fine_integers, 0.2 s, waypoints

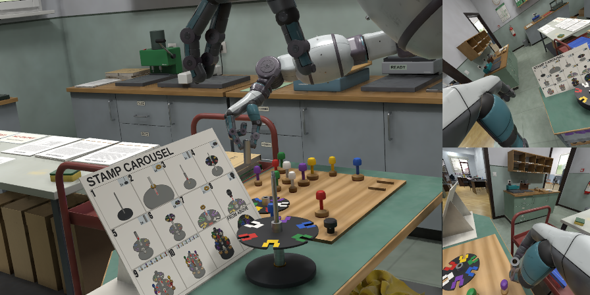R 870 -301 137, -23 41 -88, 87 49 0, 6, tips 20 38 153, 24 75 155, 9 55 86. L 511 605 489, 0 0 -100, -100 0 0, 119, tips 21 14 152, 30 -130 154, 6 -130 154. Base. Camera 241 1377 590, 38 -89 -25, -93 -37 -10
86958,-30079,13707,-13577,-23296,-3477,587,2049,3836,15306,2414,7477,15504,899,5450,8632,51119,60472,48898,22187,-22203,-28,11900,2140,1352,15194,2993,-12959,15360,577,-13010,15448,0,0,0

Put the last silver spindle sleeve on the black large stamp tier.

84844,-25657,18007,-13893,-23136,-3557,0,2342,5028,15002,2566,6392,15164,898,5446,8381,51098,60522,48874,22189,-22206,-28,11900,2139,1349,15194,2993,-12957,15361,577,-13009,15449,-11,4,2
